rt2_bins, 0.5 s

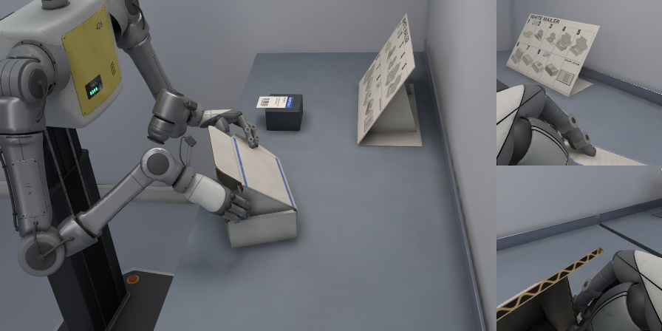R 526 -160 114, 38 52 -76, 82 -57 1, 1, tips 17 39 135, 25 61 137, 6 51 133, -11 54 129. L 480 57 146, 63 -30 -72, -50 -86 -8, 14, tips 17 -38 133, 26 -57 136, 12 -79 138, -8 -92 131. Base. Camera 916 -1215 988, -27 78 -56, 96 27 -8

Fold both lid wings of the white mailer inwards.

0 126 127 133 127 132 116 255 128 128 128 128 128 128 128 128 128 128 128 128 137 130 143 126 132 116 255 128 128 128 128 128 128 128 128 128 128 127 128 128 128 128
